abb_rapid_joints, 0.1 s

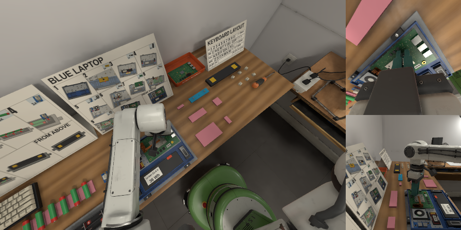R joints -93 64 108 118 -59 -87 2, 617 140 41, 0 0 -100, -51 -86 0, 7. Torso joints 493. Base. Head -35 68. Camera 489 162 569, 31 -22 -93, -57 -82 0
MoveAbsJ [-93.5,63.7,108.3,117.5,-58.6,-87.2,1.7], vmax, fine, tool0;
g_MoveTo 7.4;
Set_torso [492.8];
Set_base [0.0,0.0,0.0];
Set_head [-35.0,67.9];

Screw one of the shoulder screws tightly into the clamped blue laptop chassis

MoveAbsJ [-91.0,68.7,111.4,117.5,-61.3,-82.1,23.8], vmax, fine, tool0;
g_MoveTo 0.3;
Set_base [-0.1,-0.1,0.0];
